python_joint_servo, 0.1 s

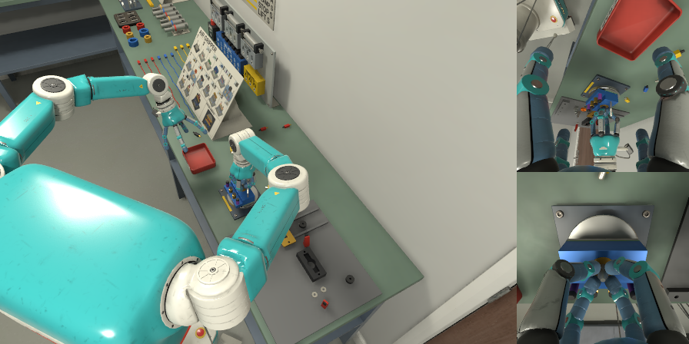R joints 77 23 -88 62 89 -70 -131, 527 -100 78, -1 1 -100, -100 -9 1, 12, tips 0 -13 122, 13 0 122, 0 13 123, -13 0 123. L joints 81 37 -88 58 -56 65 60, 567 137 168, -8 -44 -90, 81 49 -32, 126, tips 0 73 123, 73 0 123, 0 -73 123, -73 0 123. Torso joints 579. Base. Camera -145 -409 1057, 59 22 -77, 39 -92 3
right.servo_j([1.346, 0.409, -1.542, 1.083, 1.559, -1.220, -2.290])
right.gripper.move(0.012)
right.move_thumb(0.000, -0.013, 0.122)
right.move_index(0.013, 0.000, 0.122)
right.move_middle(0.000, 0.013, 0.123)
right.move_ring(-0.013, 0.000, 0.123)
left.servo_j([1.413, 0.647, -1.537, 1.006, -0.981, 1.134, 1.052])
left.gripper.move(0.126)
left.move_thumb(0.000, 0.073, 0.123)
left.move_index(0.073, 0.000, 0.123)
left.move_middle(0.000, -0.073, 0.123)
left.move_ring(-0.073, 0.000, 0.123)
torso.move(0.579)
base.move(0.000, 0.000, 0.000)

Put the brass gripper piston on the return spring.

right.servo_j([1.367, 0.432, -1.530, 1.120, 1.566, -1.243, -2.274])
right.gripper.move(0.015)
right.move_thumb(0.000, -0.015, 0.122)
right.move_middle(0.000, 0.015, 0.123)
right.move_ring(-0.015, 0.000, 0.122)
left.servo_j([1.413, 0.648, -1.537, 1.007, -0.981, 1.134, 1.053])
